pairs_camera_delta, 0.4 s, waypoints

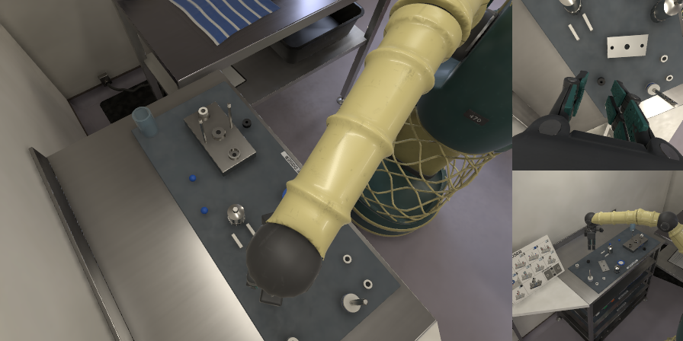R 28 198 556, -2 42 91, 98 19 -7, 42. Camera 755, 2 -43 -90

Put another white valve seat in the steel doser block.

position x=+37 y=+81 z=-17 rotation rx=-0.3 ry=+2.6 rz=+5.5
